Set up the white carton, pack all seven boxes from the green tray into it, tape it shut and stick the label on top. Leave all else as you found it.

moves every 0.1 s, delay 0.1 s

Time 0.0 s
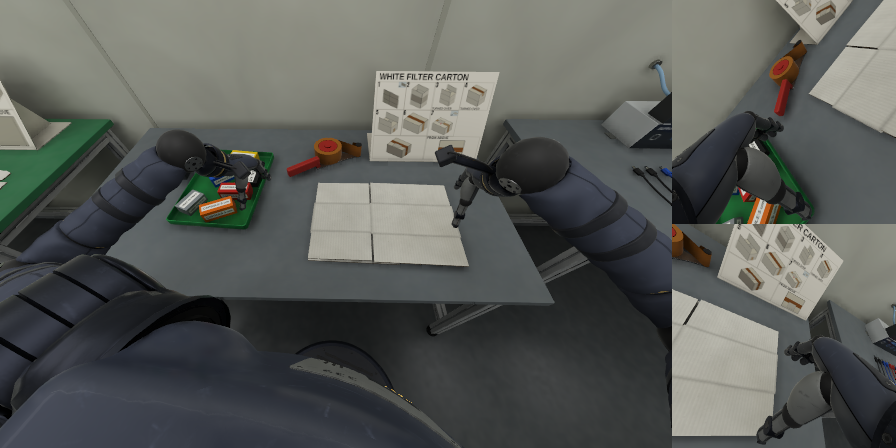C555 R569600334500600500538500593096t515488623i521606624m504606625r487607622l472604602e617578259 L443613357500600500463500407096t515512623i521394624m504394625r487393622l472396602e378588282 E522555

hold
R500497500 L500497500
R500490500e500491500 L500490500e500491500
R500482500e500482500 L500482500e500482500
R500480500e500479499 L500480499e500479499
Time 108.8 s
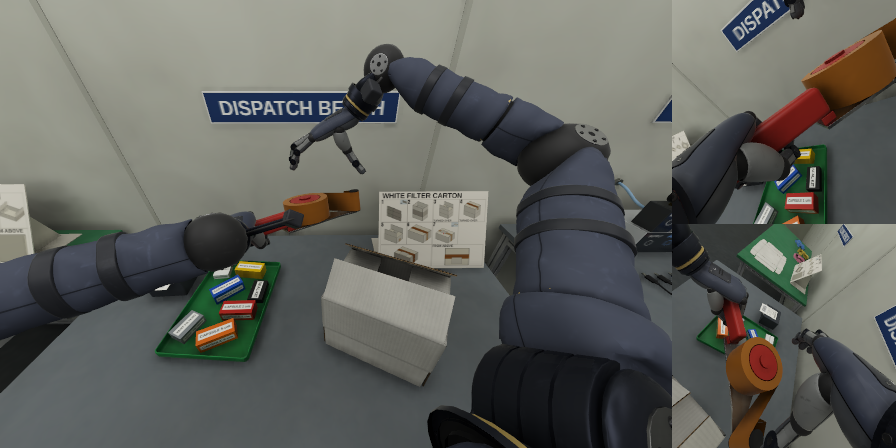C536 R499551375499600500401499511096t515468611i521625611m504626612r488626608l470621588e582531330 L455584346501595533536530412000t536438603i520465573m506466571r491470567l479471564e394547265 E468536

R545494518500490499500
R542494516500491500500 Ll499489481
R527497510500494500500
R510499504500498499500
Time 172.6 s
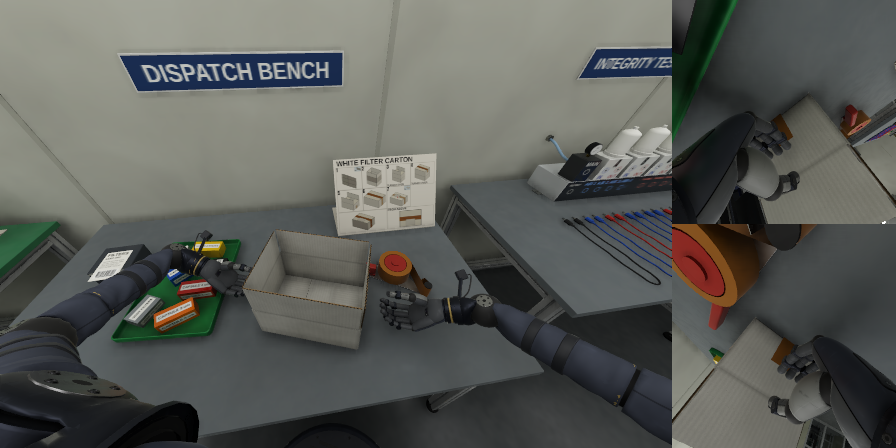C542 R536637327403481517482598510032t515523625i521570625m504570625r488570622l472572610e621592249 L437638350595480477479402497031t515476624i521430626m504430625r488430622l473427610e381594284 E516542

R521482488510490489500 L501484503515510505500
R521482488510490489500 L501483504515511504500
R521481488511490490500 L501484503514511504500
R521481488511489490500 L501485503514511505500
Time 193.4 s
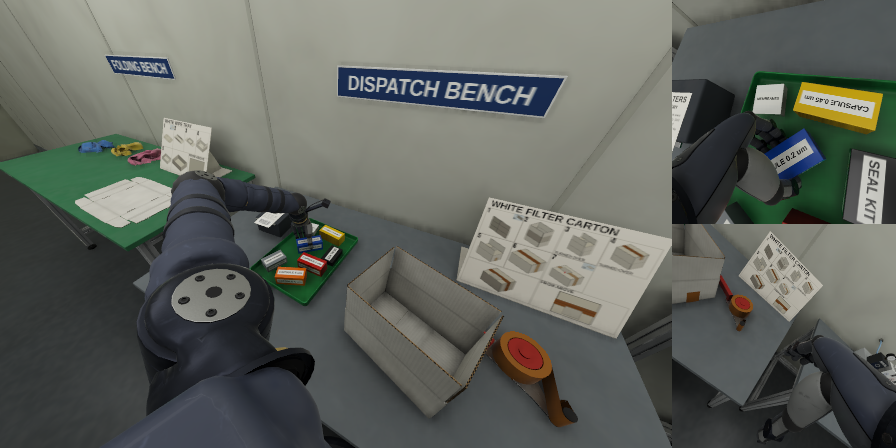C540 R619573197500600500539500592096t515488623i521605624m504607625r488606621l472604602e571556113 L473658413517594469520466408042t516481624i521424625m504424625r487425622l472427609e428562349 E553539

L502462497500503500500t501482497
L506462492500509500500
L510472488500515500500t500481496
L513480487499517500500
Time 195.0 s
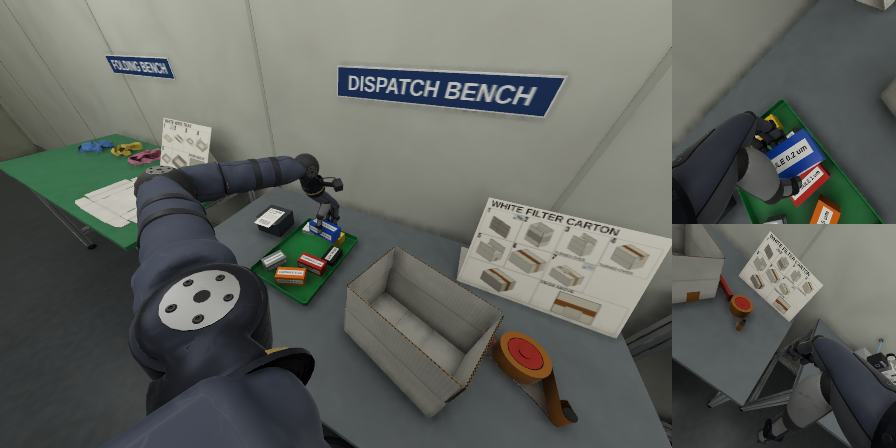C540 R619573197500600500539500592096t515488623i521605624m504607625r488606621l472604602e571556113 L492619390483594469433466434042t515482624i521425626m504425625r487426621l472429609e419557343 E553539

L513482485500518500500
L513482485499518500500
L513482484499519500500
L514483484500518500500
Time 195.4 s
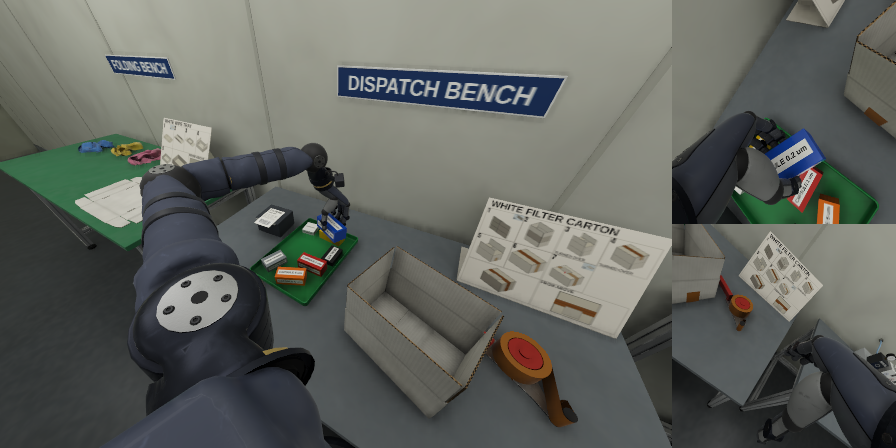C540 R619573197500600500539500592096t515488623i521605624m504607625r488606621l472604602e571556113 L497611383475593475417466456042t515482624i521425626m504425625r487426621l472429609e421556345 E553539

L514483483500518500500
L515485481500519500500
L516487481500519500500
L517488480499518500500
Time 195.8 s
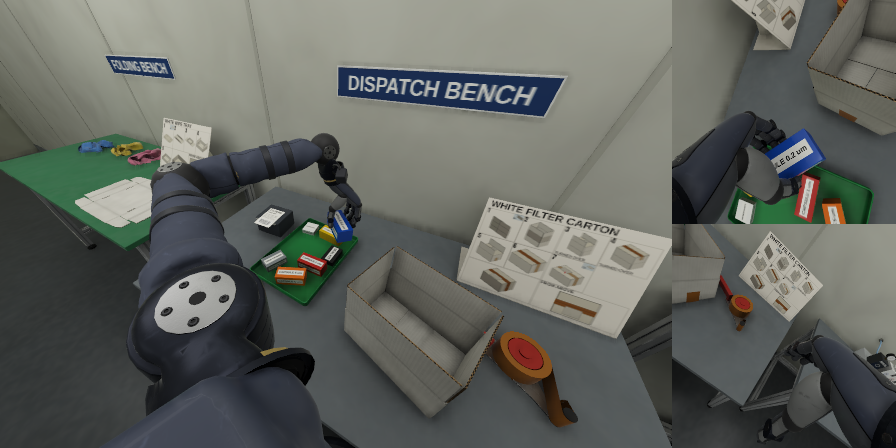C540 R619573197500600500539500592096t515488623i521605624m504607625r488606621l472604602e571556113 L504604376469594483408466481042t515482624i521425626m504425625r487426621l472429609e425556348 E553539

L518489479499518500500
L518491477500518500500
Re501500500 L519493476500518500500e515496508
L520494475500519500500e518496508
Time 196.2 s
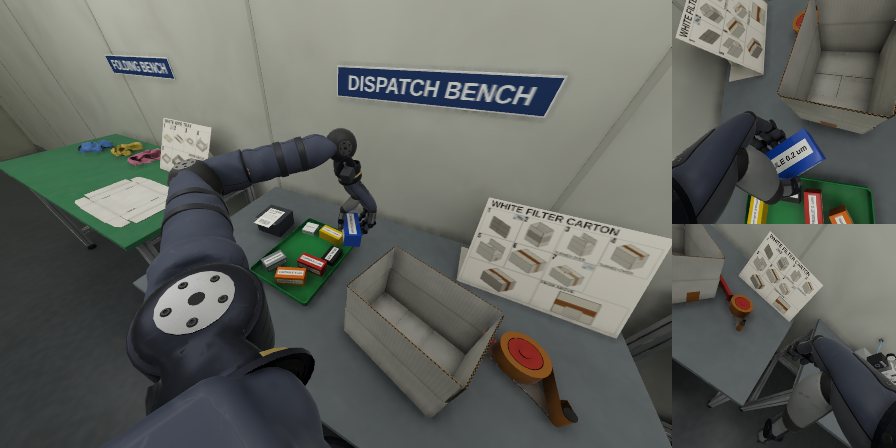C540 R619574197500600500539500592096t515488623i521605624m504607625r488606621l472604602e571557113 L512601366465594493406466507042t515482624i521425626m504425625r487426621l472429609e431556351 E553539

Re501500500 L521495474500519500500t498481496e519497509
L522497473499518500500e522499509
Re501501500 L523498472499518500500e523498509
L523500471500518500500e525497508
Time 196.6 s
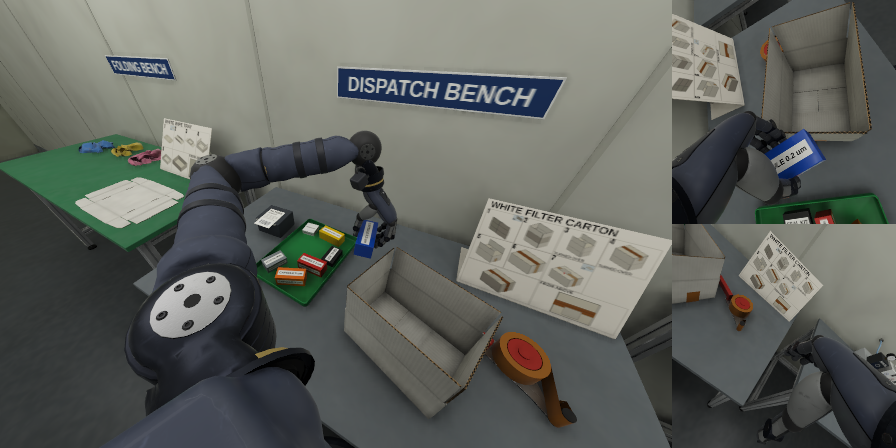C540 R619574197500600500539500592096t515488623i521605624m504607625r488606621l472604602e571557113 L522600354464593502412466534042t514482624i521425626m504425625r487426622l472429609e441555355 E553539

Re500498500 L523499470500518500500e527498508
L523499470500519500500
L523500470500519500500
L523500471500518500500
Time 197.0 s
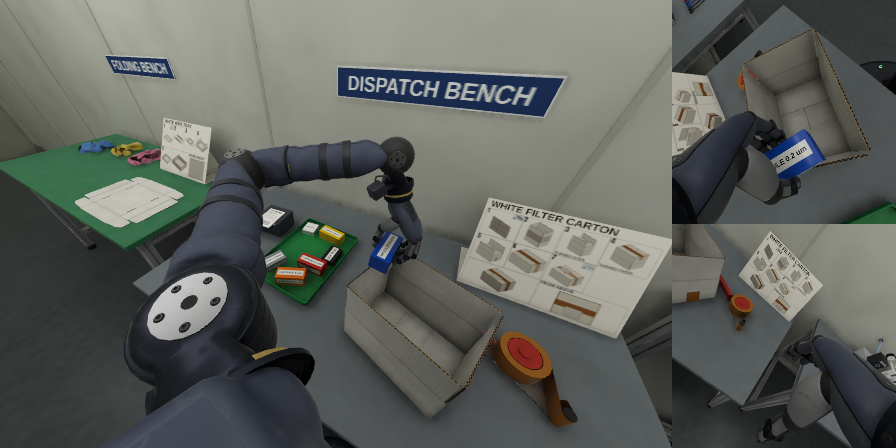C540 R619574197500600500539500592096t515488623i521605624m504607625r488606621l472604602e571556113 L532599341467593513426465558042t514482624i521425626m504425625r487425622l472429609e454554359 E553539

L522500473499517500500
L513500483499510500500
L504500495500503499500t500481496m500507498
hold
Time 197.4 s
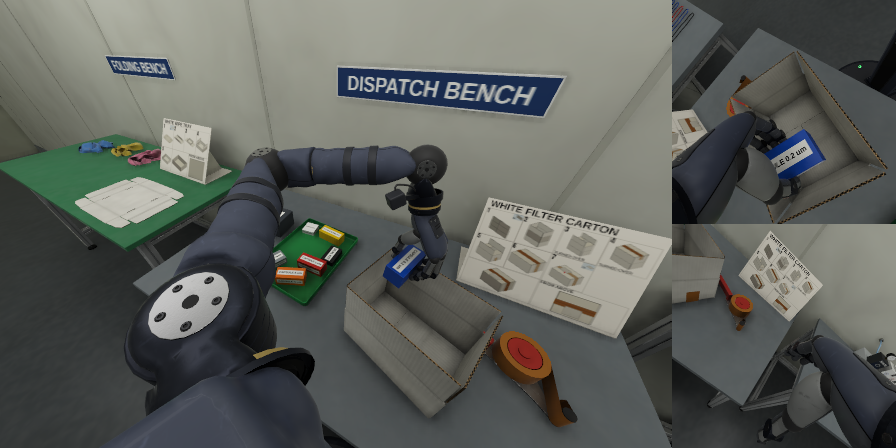C540 R619574197500600500539500592096t515488623i521605624m504607625r488606621l472604602e571556113 L538599334469593518437466569042t514482624i521425626m504425625r487425622l472428609e463554360 E553539

hold
hold
hold
hold
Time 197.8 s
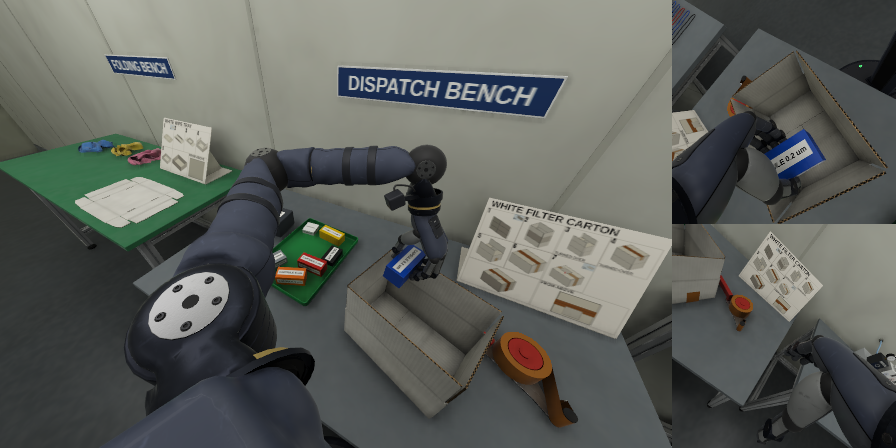C540 R619574197500600500539500592096t515488623i521605624m504607625r488606621l472604602e571556113 L538599334470594518436466569042t514482624i521425626m504425625r487426622l472429609e463554360 E553539

L500499499
hold
hold
hold
Lt501481496r500503500
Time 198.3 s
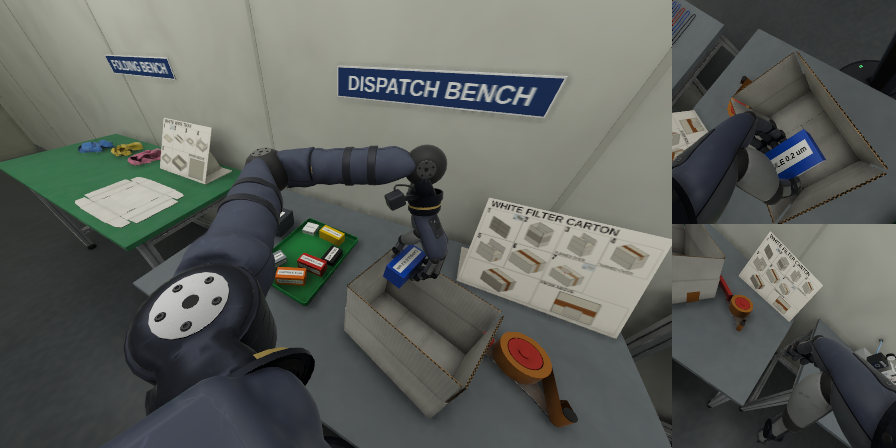C540 R619574197500600500539500592096t515488623i521605624m504607625r488606621l472604602e571556113 L538599334470594518436466569042t514482624i521425626m504425625r487426622l472429609e463554360 E553539

hold
hold
hold
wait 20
Re504506502 L500519500
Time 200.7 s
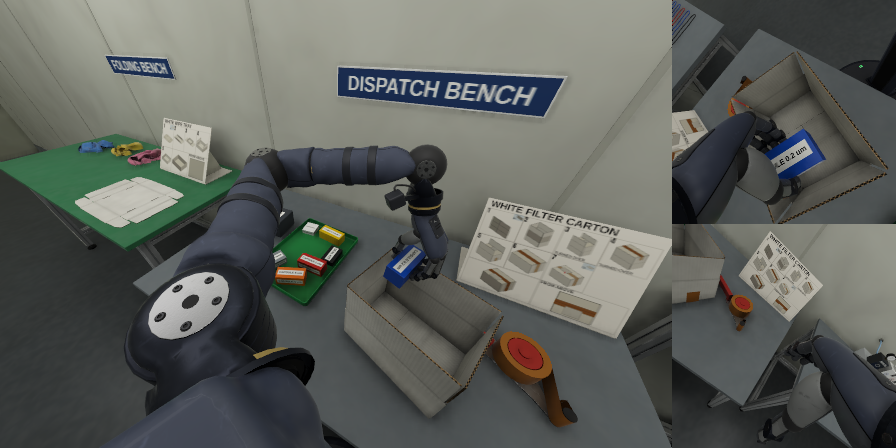C540 R619574197500600500539500592096t515488623i521605624m504607625r488606621l472604602e571556113 L538599334470594518436466569042t515482624i521425626m504425625r487426622l472429609e463554360 E553539

L499538500500501500500
L499544500
L499543500500501500500
L499544500
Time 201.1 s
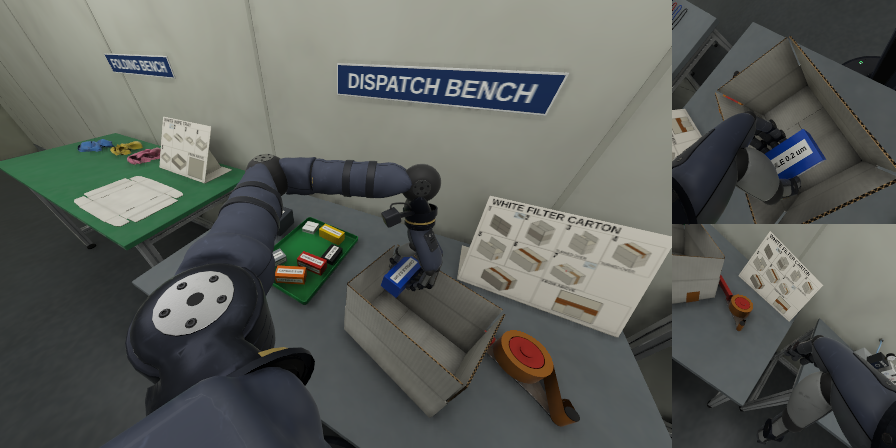C540 R619572197500600500539500592096t515488623i521605624m504607625r488606621l472604602e572556113 L538613334470593518437466570042t515482624i521425626m504425625r487426622l472429609e462561359 E553539

L499544499500501500500
L499544499e503513499
L499544500500502500500e503512499
L499543500e505516498
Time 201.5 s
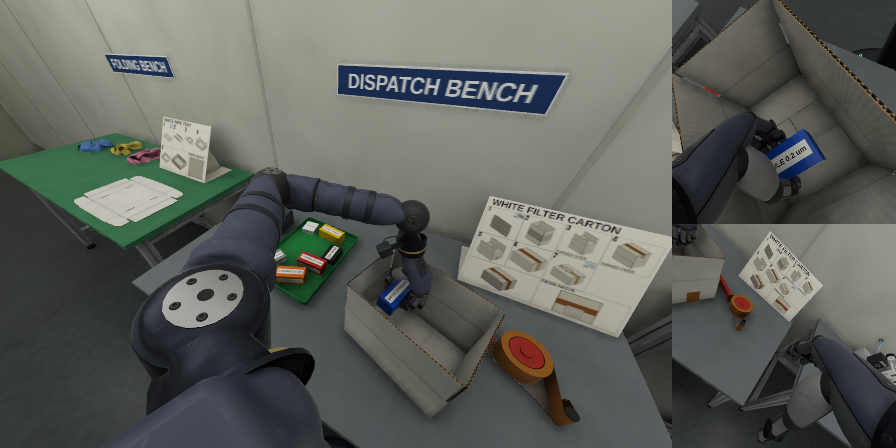C540 R619572197500600500539500592096t515488623i521605624m504607625r488606621l472604602e572556113 L538633334469593519438466571042t515482624i521425626m504425625r487426622l472429609e464567359 E553539

L499542499e504516498
L499537500e505513498
L500530500
L500521500
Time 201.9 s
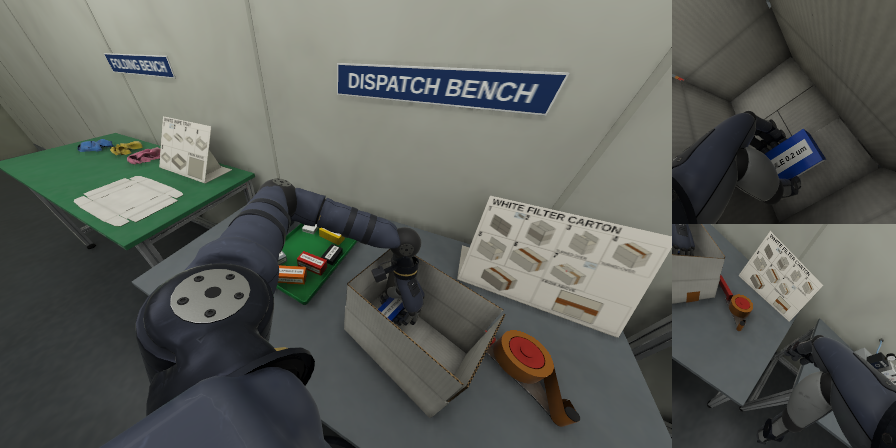C540 R619572197500600500539500592096t515488623i521605624m504607625r488606621l472604602e572556113 L537651334469593519439465571042t515482624i521425626m504425625r487426622l472429609e467573358 E553539

L500513499
L500506499
L500501500
hold
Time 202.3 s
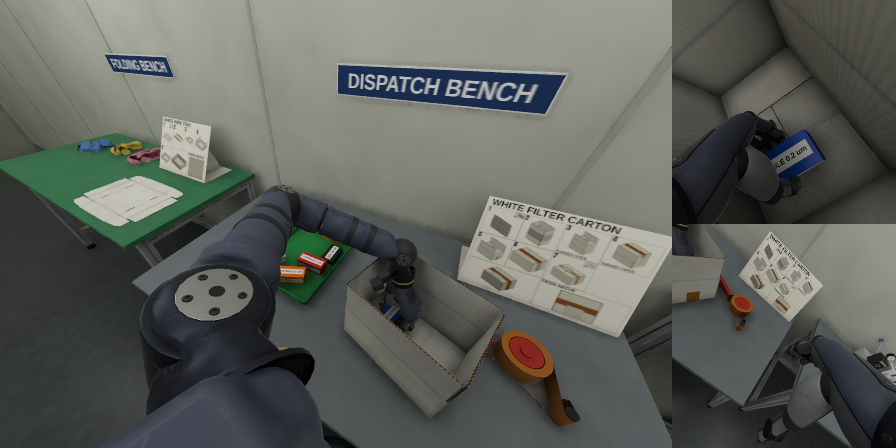C540 R619572197500600500539500592096t515488623i521605624m504607625r488606621l472604602e572556113 L537656333470593519439466571042t515482624i521425626m504425625r487426622l472429609e467575358 E553539

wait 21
Lt500482497i500511498r501504499
Lt500491499i500505499m500503499r500502500
Lt500501500i500499500m500499500r500499500
Lt500501500i500498500m500498500r500498500l500498500
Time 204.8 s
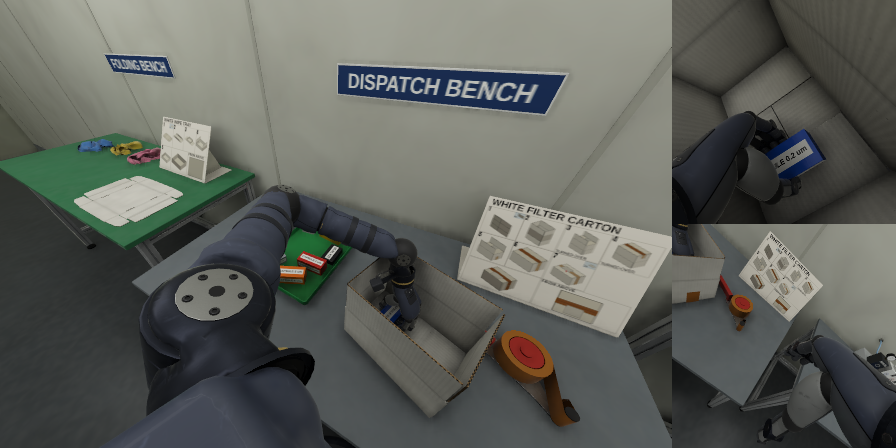C540 R619572197500600500539500592096t515488623i521605624m504607625r488606621l472604602e572556113 L537656333470593519439466571043t515483624i521425626m504425625r487426622l472429609e467575358 E553539

Lt500502500i500497500m500497500r500497500l500496500
Lt500503500i500496500m500496500r500496500l500495500
Lt500506500i500494500m500494500r500492500l500490500
Ll501492500
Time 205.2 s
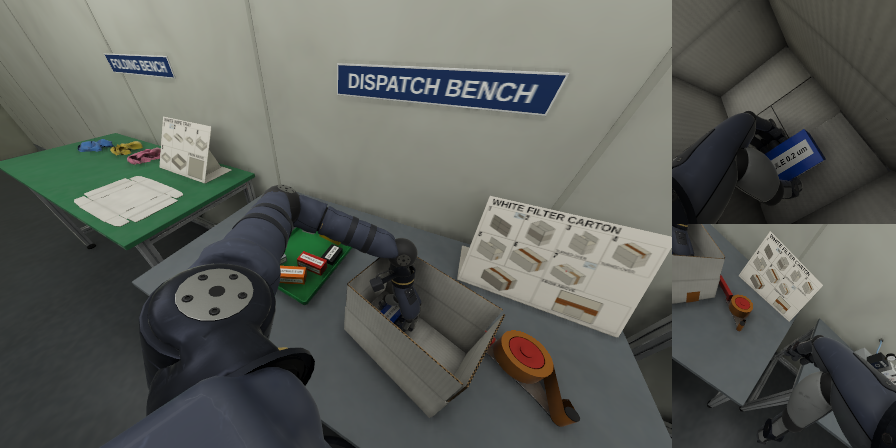C540 R619572197500600500539500592096t515488623i521605624m504607625r488606621l472604602e572556113 L537656333470593519439466571051t515486624i521420626m504420625r487421622l472424609e467575358 E553539

Lt500503500l500492500
Ll500496500
hold
L500486500
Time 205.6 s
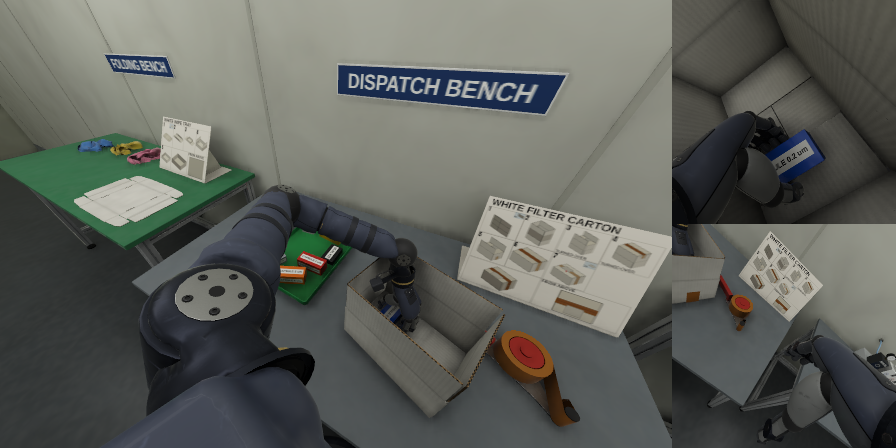C540 R619572197500600500539500592096t515488623i521605624m504607625r488606621l472604602e572556113 L537656333470593519439466571058t515490624i521417626m504417625r487416622l472414609e467575358 E553539

L500463500500499499500
L501449497500495499500
R500500499 L502446494500491500500
L503446493500488500500e494480502
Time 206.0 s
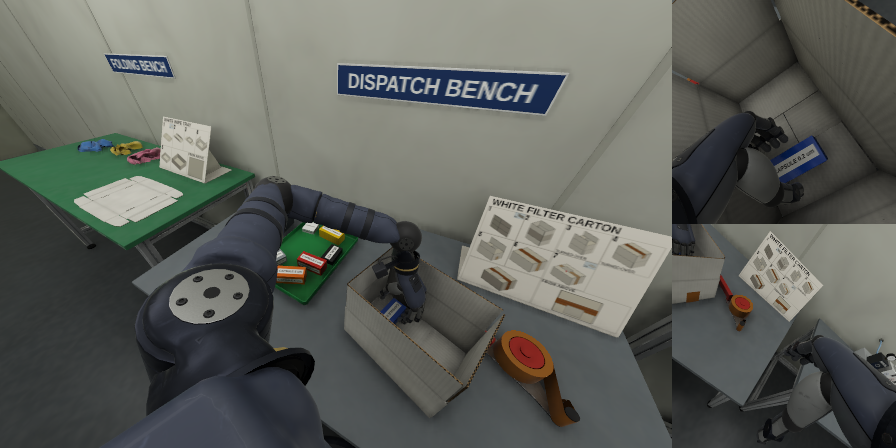C540 R619572197500600500539500592096t515488623i521605624m504607625r488606621l472604602e572556113 L538636332470594517434466567058t515490624i521417626m504417625r487416622l472414609e463568359 E553539

L503447493500486499500e492477502
L502447493500486499500
L502447493500487499500
L503448493500486499500
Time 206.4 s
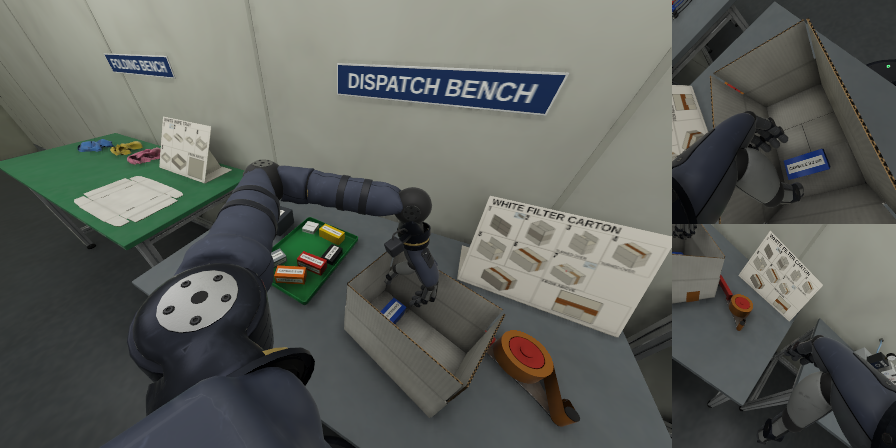C540 R619572196500600500539500592096t515488623i521605624m504607625r488606621l472604602e572556113 L539612329469594511420468551058t515490624i521417626m504417625r487416622l472414609e460559359 E553539

L503450495500486499500
L502455499499486499500
L501461504499485499500
L500468510500484499500
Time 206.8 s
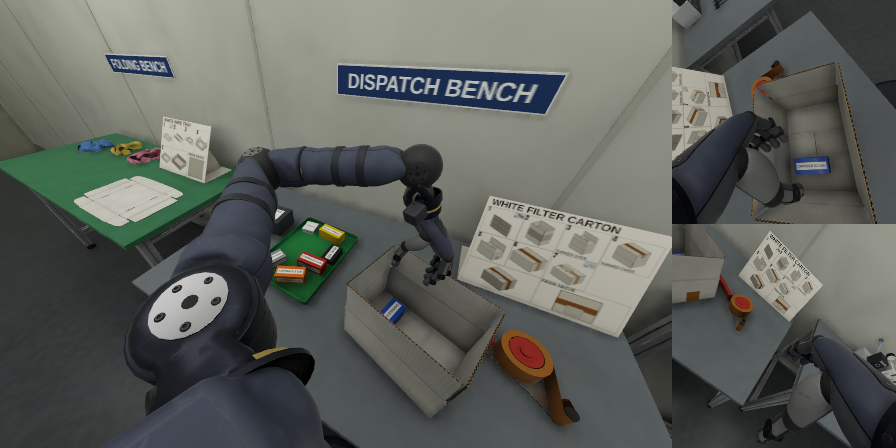C540 R619572197500600500539500592096t515488623i521605624m504607625r488606621l472604602e572556113 L540592328469595503410470532058t515490624i521417626m504417625r487416622l472414609e459553359 E553539

L499475515500484499500e494488498
R500500500 L498482520500483499500
L498488525500482499500
L497494530500482499500
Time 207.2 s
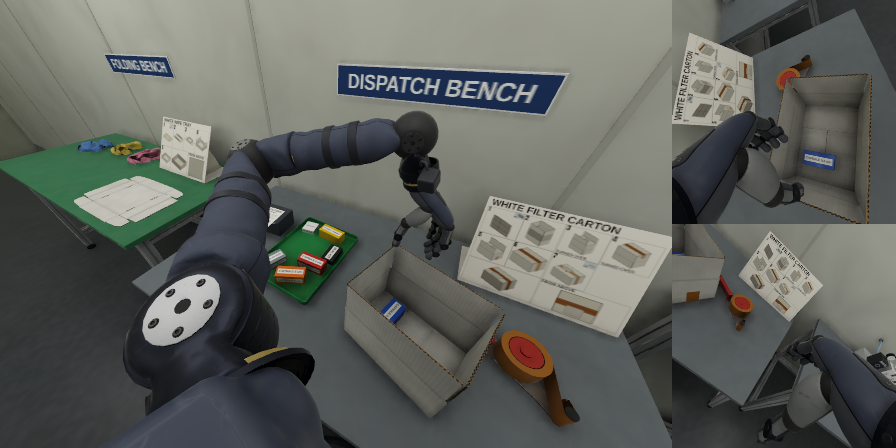C540 R619572197500600500539500592096t515488623i521605624m504607625r488606621l472604602e572556113 L539583336471596495404471507058t515490624i521417626m504417625r487416622l472414609e455550359 E553539

L496497532500482498500
L495499533501482498500
R500500500 L495500533501483499500
L493503533500483499500
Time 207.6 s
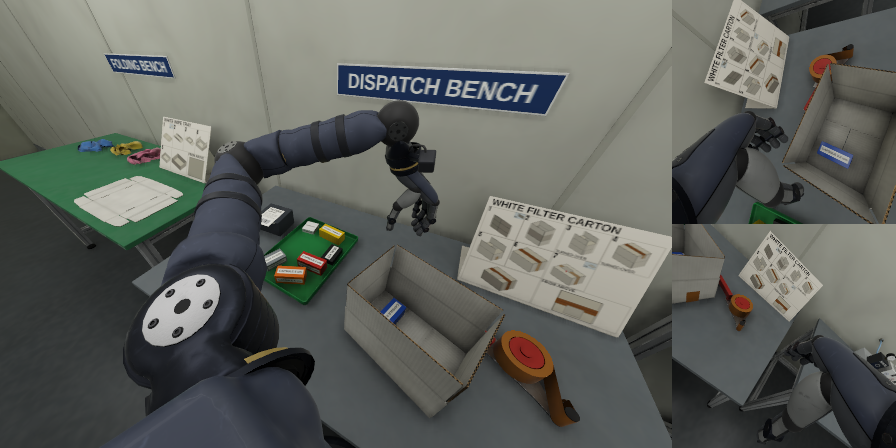C540 R619572196500600500539500592096t515488623i521605624m504607625r488606621l472604602e572556113 L538582350476596488405474481058t515490624i521417626m504417625r487416622l472414609e449551357 E553539

L491507534500484499500
L488512534501486499500
L485517534501487498500
L482521535500488498500
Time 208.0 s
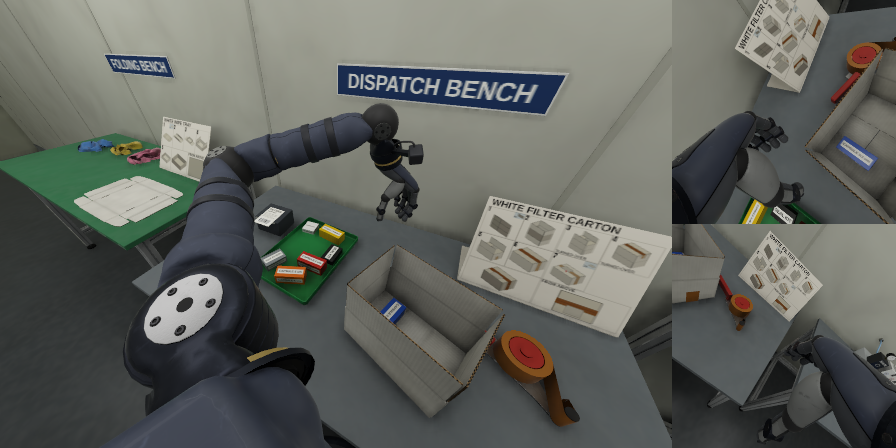C540 R619572196500600500539500592096t515488623i521605624m504607625r488606621l472604602e572556113 L533588366481597483412476460058t515490624i521417626m504417625r487416622l472414609e443553356 E553539

L480525536500489499500
L479529536501490500500
L477531536501491499500
L477532536500491499500
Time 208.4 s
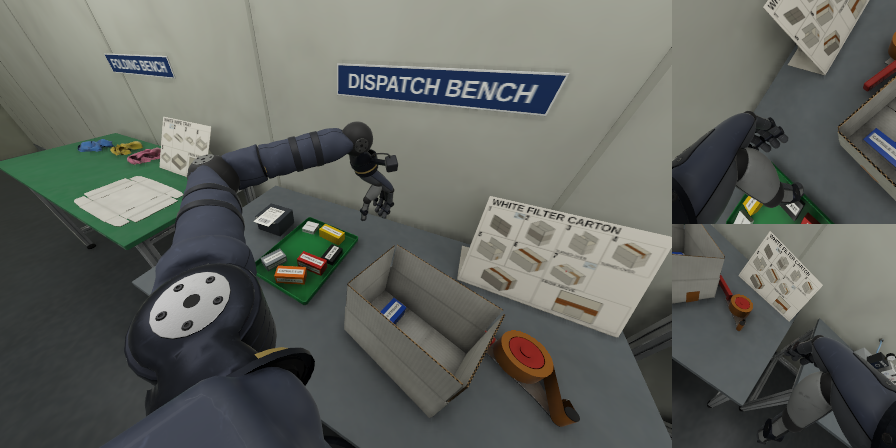C540 R619572196500600500539500592096t515488623i521605624m504607625r488606621l472604602e572556113 L523600382485597480419477446058t515490624i521417626m504417625r487416622l472414609e435556353 E553539

R500500500 L476532536500491499500
L476532536501491499500
L477532536501491499500
L476532536501491499500
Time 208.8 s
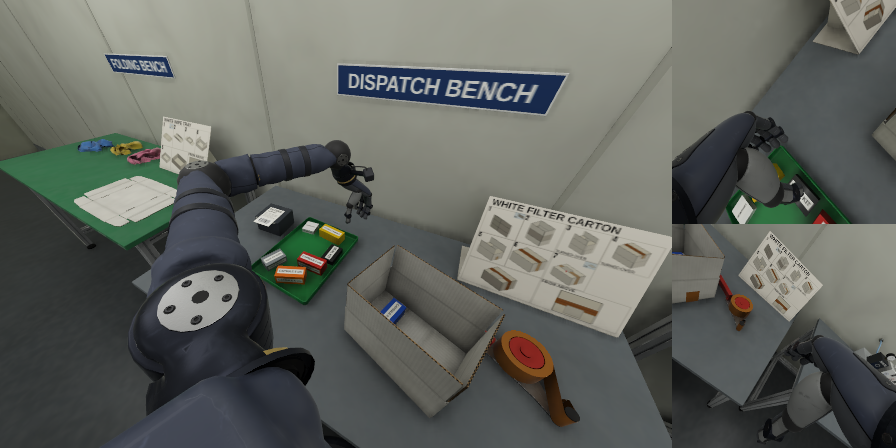C540 R619572197500600500539500592096t515488623i521605624m504607625r488606621l472604602e572556113 L513614398490597478427478435058t515490624i521417626m504417625r487416622l472414609e432558352 E553539

L476533536501491499500e502502502
R500501499 L476533536500491499500e507503504
L477531536500491499500e510505505
L477532536501491500500
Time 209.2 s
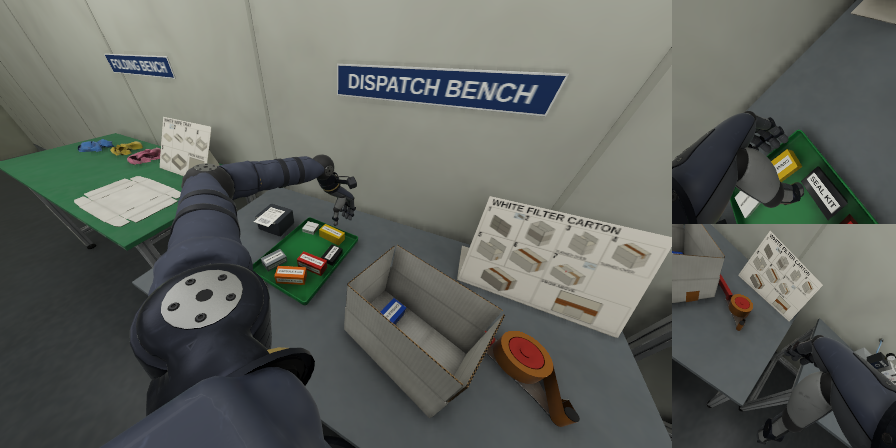C540 R619572196500600500539500592096t515488623i521605624m504607625r488606621l472604602e572556113 L503629414494597476436478426058t515490624i521417626m504417625r487416622l472414609e435560353 E553539

L477532536501492500500
L483524526501494499500
L493510511
hold
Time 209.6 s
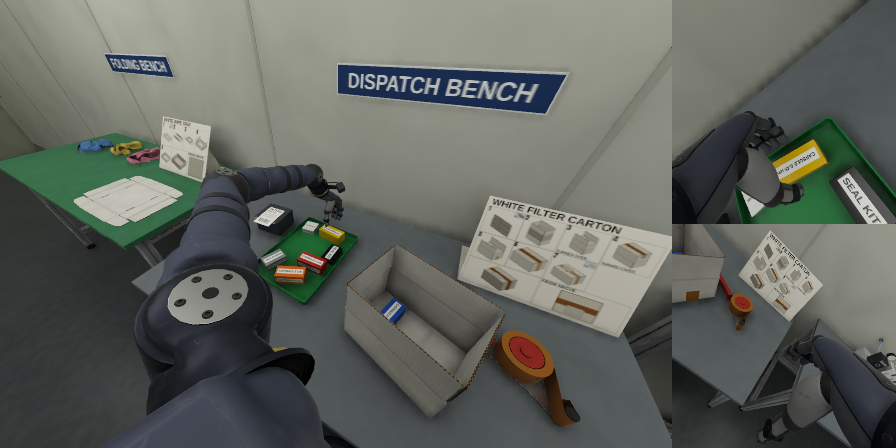C540 R619572196500600500539500592096t515488623i521605624m504607625r488606621l472604602e572556113 L496639425497597477443479421058t515490624i521417626m504417625r487416622l472414609e440564354 E553539

R500500499
hold
hold
hold
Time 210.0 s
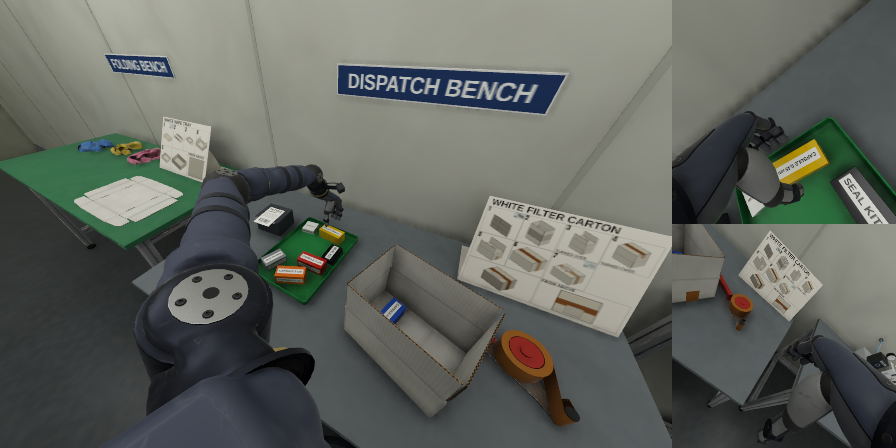C540 R619572196500600500539500592096t515488623i521605624m504607625r488606621l472604602e572556113 L496639425497597477443480420058t515490624i521417626m504417625r487416622l472414609e440563355 E553539

hold
hold
hold
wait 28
L500508500t500499500r500503500l500502500
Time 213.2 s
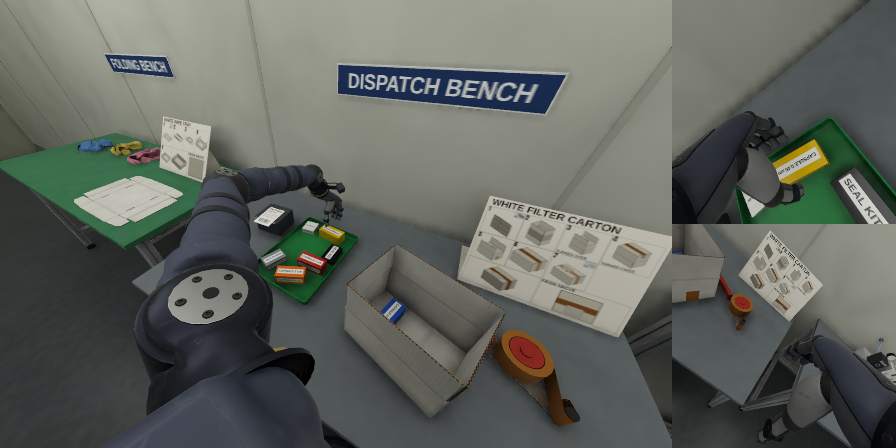C540 R619572196500600500539500592096t515488623i521605624m504607625r488606621l472604602e572556113 L496639425497597477443480420058t515490624i521417626m504417625r487416622l472414609e440563355 E553539

L499516500t501493500i500503500m500502500
L499520500t500497500i500502500
L499520501500499500500t500494500i500503500m500502500
L500522500t500501500i500501500
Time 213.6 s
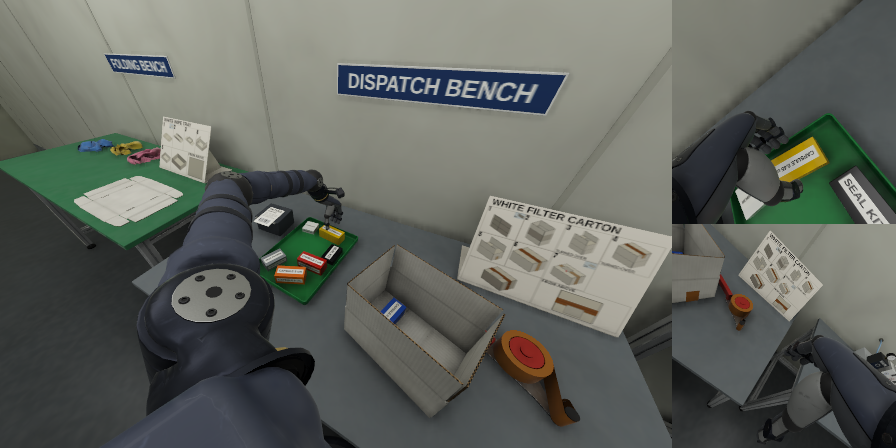C540 R619572196500600500539500592096t515488623i521605624m504607625r488606621l472604602e572556113 L496646425497597477443479420052t515486624i521419626m504418625r487419622l472416609e443566355 E553539

L500524500
L500521500i500499500
L500515500
L499508500t500501500
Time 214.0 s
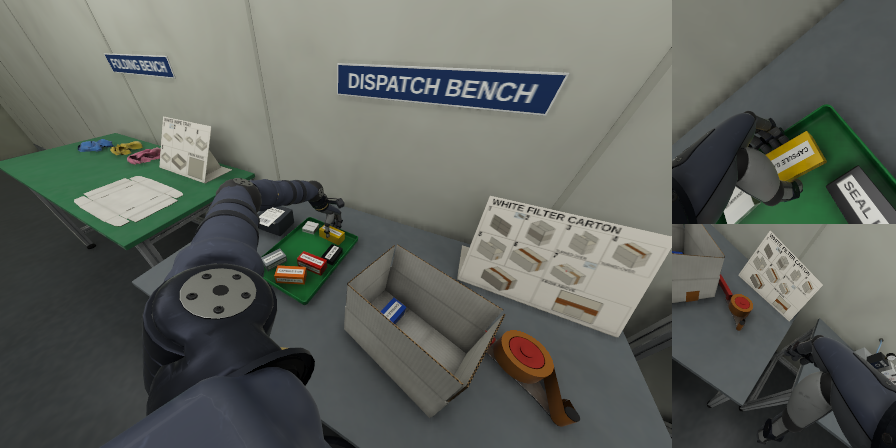C540 R619572196500600500539500592096t515488623i521605624m504607625r488606621l472604602e572556113 L496654426497597477444480420051t515487624i521419626m504422625r487419622l472416609e446570356 E553539

Lm500496501
hold
Lm500495502
Lm500494502r500499500
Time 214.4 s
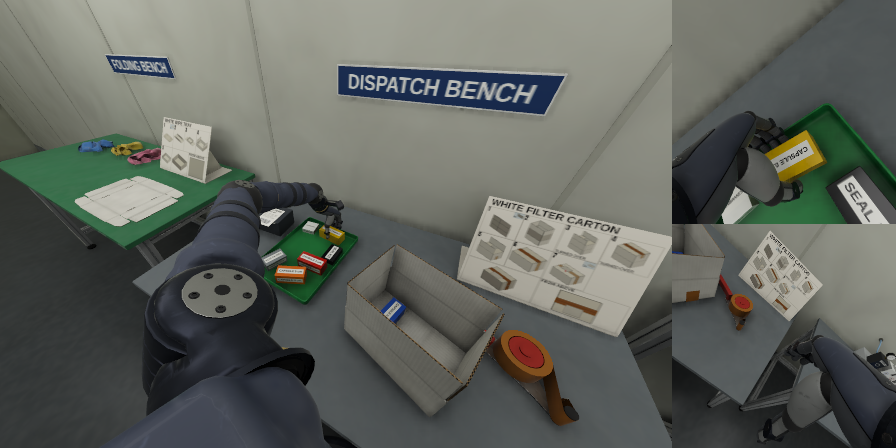C540 R620572196500600501539499592096t515488623i521605624m504607625r488606621l472604602e572556114 L496655426498598479444481420051t515487624i521419626m504423624r487419622l472416609e445571356 E553539

Lm499493502
Lm499492501
Lm499492501
Lm499491501
hold
Lm499490501
hold
Lt500495500i500505500m500502501r500505500l500505500
Lm500503501
Lt500495500i500505500m500504501r500505500l500505500
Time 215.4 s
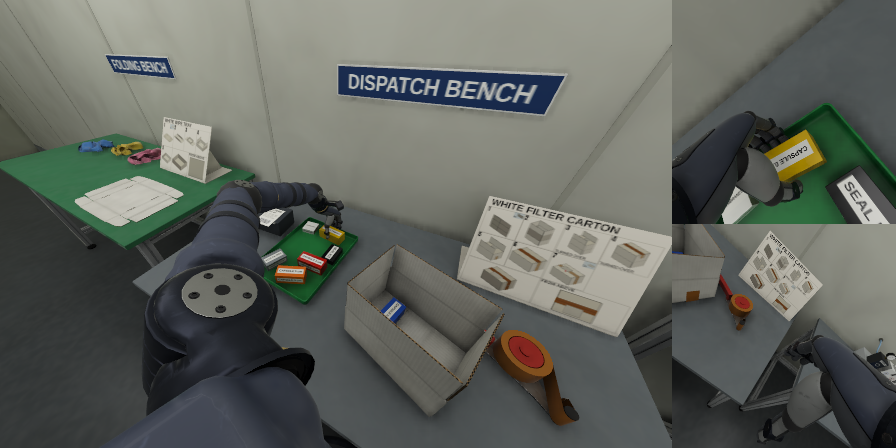C540 R620572197500600501539499592096t515488623i521605624m504607625r488606621l472604602e572556114 L496655426498598479444482420048t515485624i521421626m504423625r487421622l472419609e445571356 E553539

Lt500501500i500506500m500501500r500505500l500505500
Lt500501500i500506500m500499500r500506500l500505500
Lt500499500i500501500m499500500r500506500l500506500
Lt500489499i500502499m500502500r500504500
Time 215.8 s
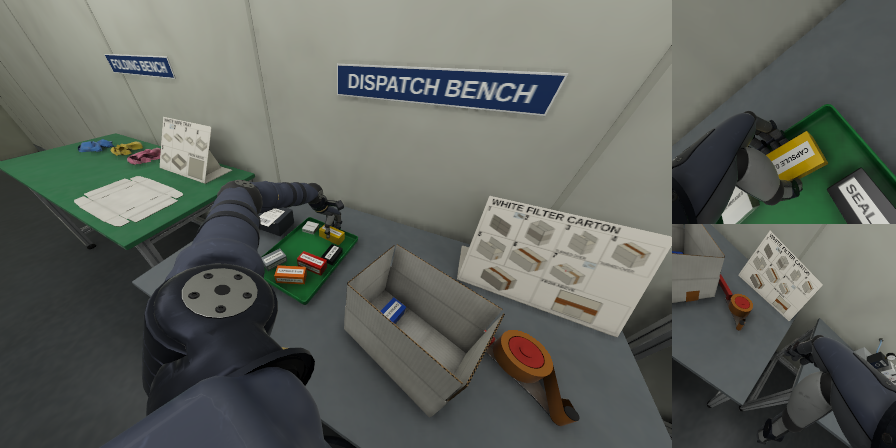C540 R619572196500600500539499592096t515488623i521605624m504607625r488606621l472604602e572556114 L496655426498598479444482419045t515486625i521427626m504425625r487427622l472426609e445571356 E553539

Lt501481497i500506499m500504500r500502499
Lt501478496i500511498m500506499r501505499
hold
L500494497498501502500t500480496i500513497m500507499r501505499l500502500
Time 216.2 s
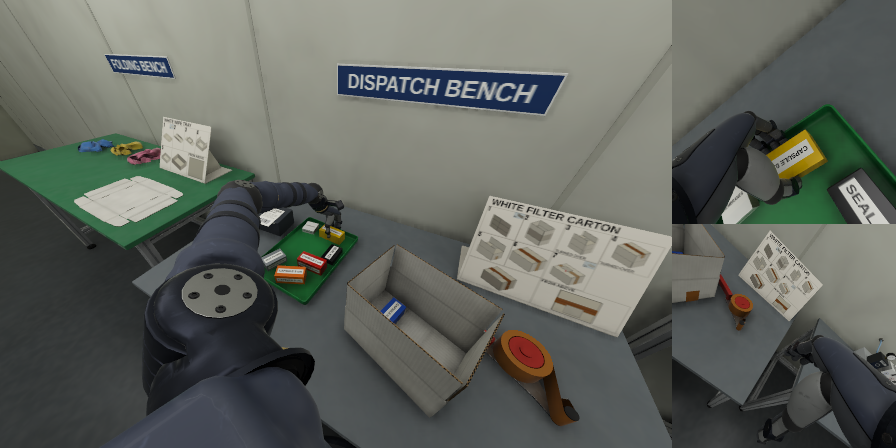C540 R619572196500600500539499592096t515488623i521605624m504607625r488606621l472604602e572556113 L496655426498598479444482420041t516482624i521427626m504426625r487428622l472429609e445571356 E553539

L500473496
L504456492499504500500r500505499
L508454481499510500500
L512459472499515500500
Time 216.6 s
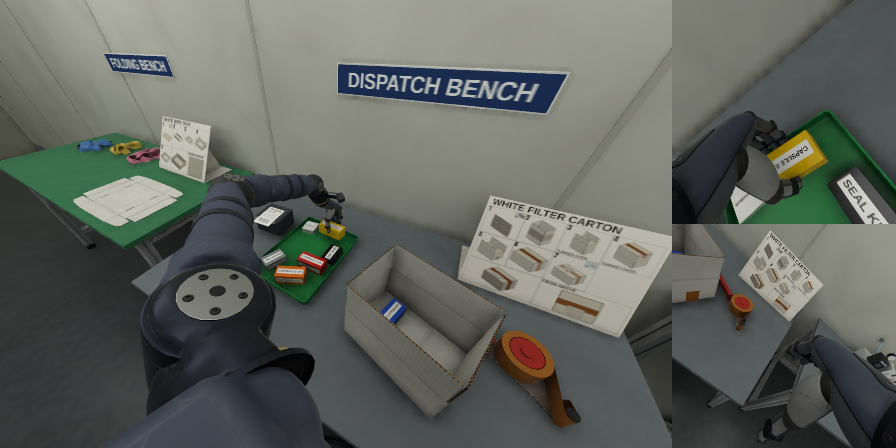C540 R619572196500600500539500592096t515488623i521605624m504607625r488606621l472604602e572556113 L497642422496597478440480423040t516483624i521427625m504427625r487428622l472430609e438564354 E553539

L514463468500517500500
L515465467500518500500
L516464467499518500500
L516464467499518500500
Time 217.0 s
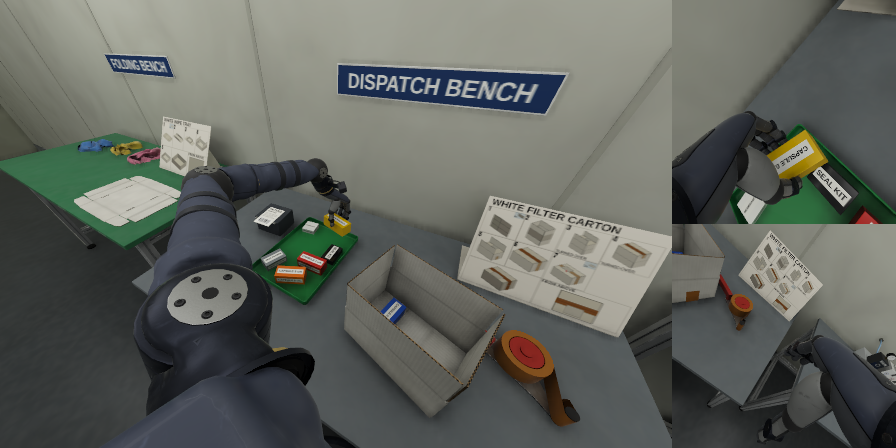C540 R620572196500600500539500592096t515488623i521605624m504607625r488606621l472604602e572556113 L503626409490597480422480441040t516483624i521427625m504427625r487429622l472430609e431560351 E553539

L515464466499518500500
L515464466499519500500
L516464466499519500500
L516467466499518500500
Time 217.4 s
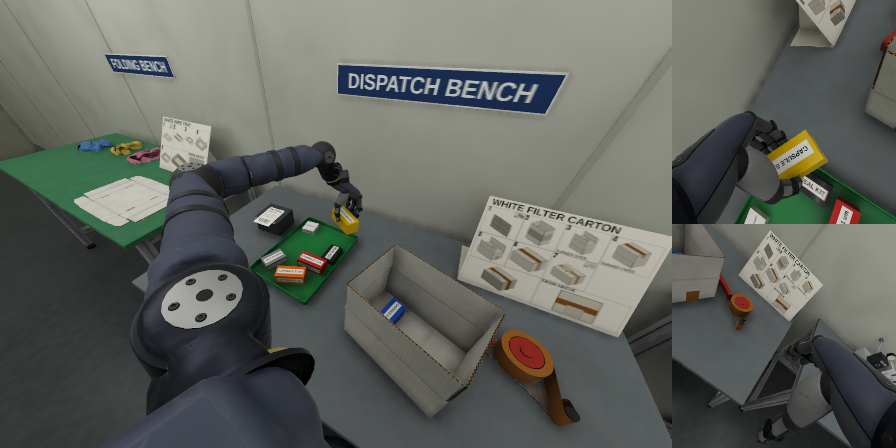C540 R619572196500600500539500592096t515488623i521605624m504607625r488606621l472604602e572556113 L509610394484597484409479465040t516483624i521427625m504427625r487429622l472430609e429558350 E553539

Re501500500 L517471465499518500500e505493503
L518475465499518500500
L519479464500518500500
L519485464500518500500
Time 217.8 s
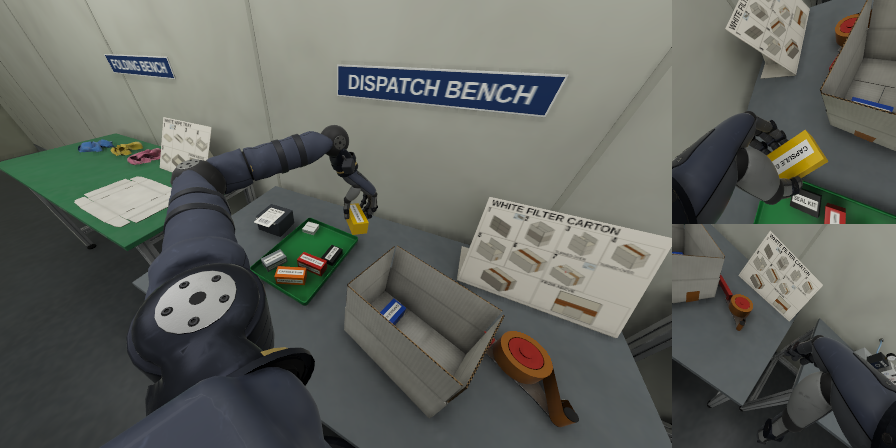C540 R619573196500600500539500592096t515488623i521605624m504607625r488606621l472604602e572557113 L516599379480597488403479491040t516483624i521427625m504427625r487429622l472430609e432557352 E553539

L520489463499518500500t499479496
L521494462499518500500
L522498462499518500500
L522501462500517500500
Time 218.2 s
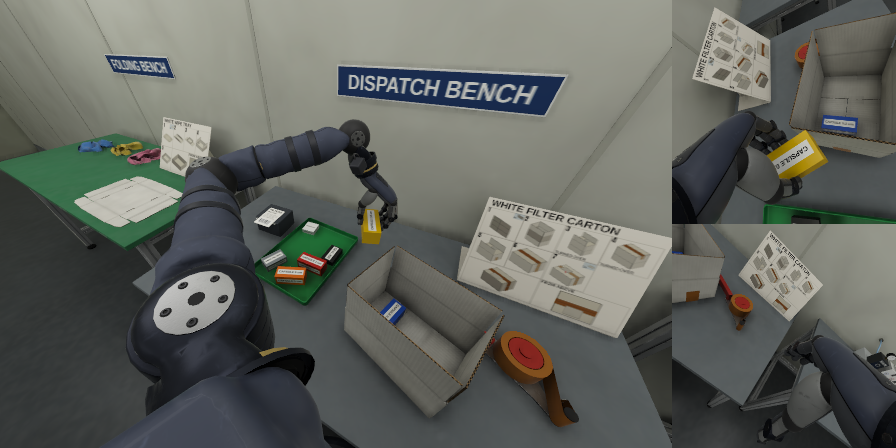C540 R619573196500600500539500592096t515488623i521605624m504607625r488606621l472604602e572557113 L525595362478597494404479518040t516483625i521427625m504427625r487429622l472430609e439557355 E553539

L522502461500517500500
L523502461499518500500
L523502461499518500500
L522502461500518500500
